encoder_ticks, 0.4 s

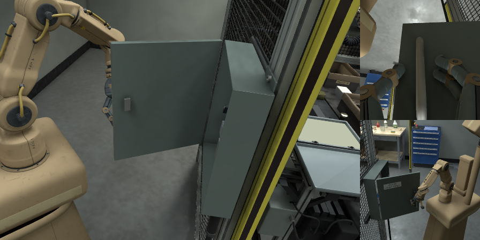R joints -10 19 107 -53 84 14, 317 -58 1082, -13 -49 -86, 97 -26 0, 36, tips 0 -26 122, 10 25 123, -10 23 122. Torso joints 530. Camera -5 -628 1539, 58 59 -56, 76 -63 12
1935,2264,3262,1446,3000,2211,36,0,-26,122,10,25,123,-10,23,122,530

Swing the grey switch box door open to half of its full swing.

1908,2275,3233,1444,3034,2210,39,0,-27,122,10,26,123,-10,26,123,530
